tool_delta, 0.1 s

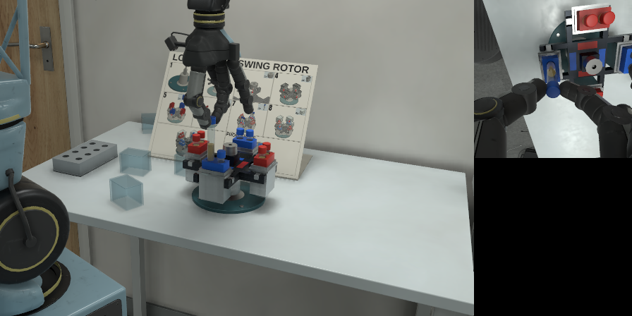R -43 299 1024, 3 100 4, 54 -5 84, 13, tips 0 -19 176, 30 98 175, 0 17 177, -30 98 176. Base. Camera 514, 1 36 93, 100 -3 0

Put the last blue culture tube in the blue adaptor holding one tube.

R500500506500500500487t500506498i500500500m500490497r500500500 B500500500
